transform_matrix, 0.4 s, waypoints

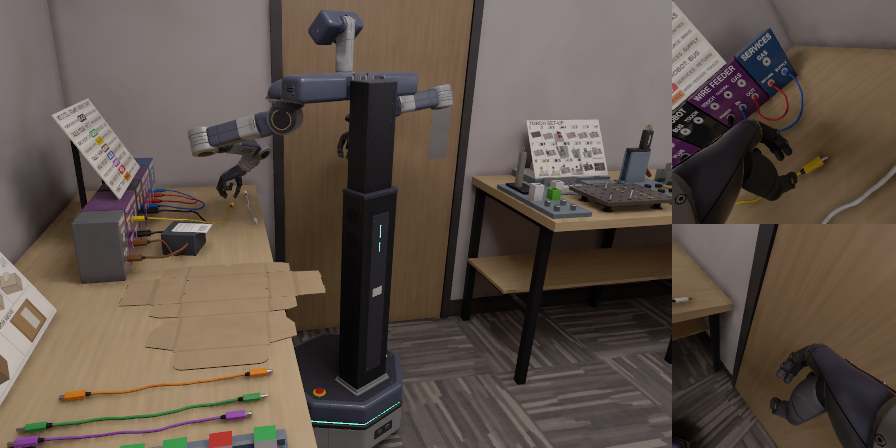R 378 -329 172, 2 21 -98, 100 -9 0, 29, tips 15 25 125, 23 69 126, 7 68 125, -10 40 66, -21 40 59. L 474 210 62, 10 2 -100, -60 -80 -7, 24, tips 15 -27 124, 24 -66 125, 6 -66 125, -10 -40 66, -21 -39 59. Base. Camera -1274 1182 667, 70 -62 -35, -66 -75 2
right matrix: 0.089 0.996 0.020 0.378 0.974 -0.091 0.207 -0.329 0.207 0.001 -0.978 0.172; gripper: 0.029; thumb: 0.015 0.025 0.125; index: 0.023 0.069 0.126; middle: 0.007 0.068 0.125; ring: -0.010 0.040 0.066; little: -0.021 0.040 0.059
left matrix: 0.795 -0.599 0.097 0.474 -0.604 -0.797 0.018 0.210 0.066 -0.073 -0.995 0.062; gripper: 0.024; thumb: 0.015 -0.027 0.124; index: 0.024 -0.066 0.125; middle: 0.006 -0.066 0.125; ring: -0.010 -0.040 0.066; little: -0.021 -0.039 0.059
base: 0.000 0.000 0.000

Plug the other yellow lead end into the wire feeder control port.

right matrix: 0.092 0.996 0.018 0.378 0.974 -0.094 0.207 -0.330 0.208 -0.001 -0.978 0.172; index: 0.023 0.068 0.126; ring: -0.010 0.040 0.065; little: -0.022 0.040 0.058
left matrix: 0.843 -0.528 0.101 0.491 -0.533 -0.846 0.023 0.196 0.073 -0.073 -0.995 0.028; thumb: 0.014 -0.027 0.124; middle: 0.006 -0.066 0.126
